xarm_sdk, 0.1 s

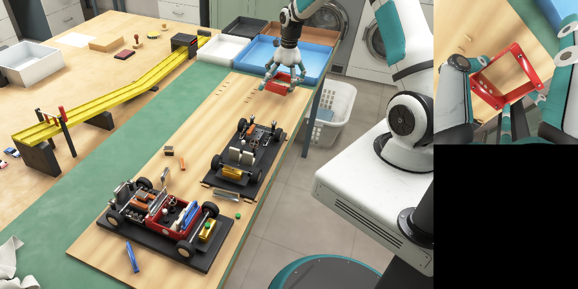R 604 -229 73, 0 0 -100, -98 -22 0, 94, tips 0 -58 147, 112 -36 130, 31 44 147, -31 44 147, -112 -36 129. Base. Camera -86 715 730, 57 -50 -65, -66 -75 0
arm.set_servo_cartesian([603.8, -228.5, 73.5, 179.9, -0.1, -77.5])
arm.set_gripper_position(506)
arm.move_thumb(0.0, -58.3, 146.8)
arm.move_index(111.7, -36.2, 129.5)
arm.move_middle(30.8, 43.5, 146.5)
arm.move_ring(-30.5, 43.9, 146.6)
arm.move_little(-111.7, -36.5, 129.1)
base.move(0.0, 0.0, 0.0)

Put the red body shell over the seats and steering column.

arm.set_servo_cartesian([597.4, -214.3, 116.6, 179.9, 0.0, -70.5])
arm.set_gripper_position(426)
arm.move_thumb(0.0, -32.8, 141.8)
arm.move_index(112.0, -36.2, 129.3)
arm.move_middle(19.8, 24.6, 142.5)
arm.move_ring(-19.2, 25.3, 141.9)
arm.move_little(-111.9, -36.6, 128.9)
